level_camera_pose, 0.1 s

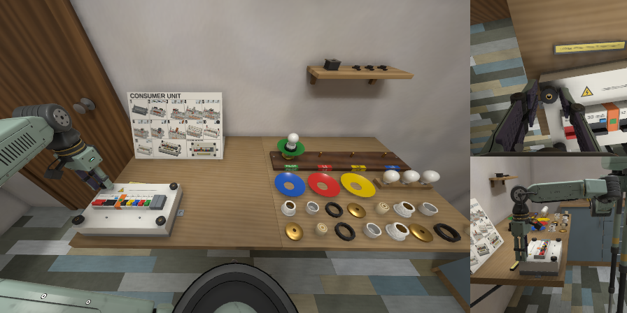R -458 432 341, 0 100 0, 98 0 -19, 34. Base. Head 0 42. Camera 517, 0 67 74, 100 0 0
R386608335500600500598500481034 B500500500 E500500

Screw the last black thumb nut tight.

R386608335500600500600500491034
